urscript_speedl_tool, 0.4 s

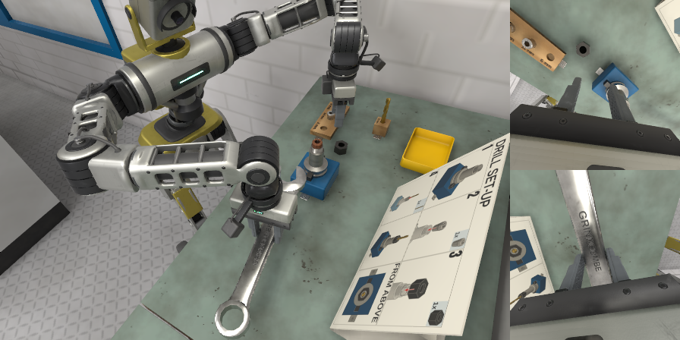R -27 563 338, 0 100 -1, -93 0 37, 37. L 166 543 665, 0 100 0, -5 0 -100, 46. Base. Camera 713, -7 74 67, 100 9 0

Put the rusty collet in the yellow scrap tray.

speedl(in_tool([0.000, 0.000, 0.000, 0.00, 0.00, 0.00]), a=5) # right
rq_move(191) # right
speedl(in_tool([-0.096, 0.153, -0.047, 0.01, 0.00, 0.86]), a=5) # left
rq_move(149) # left
set_base([0.000, 0.000, 0.000])
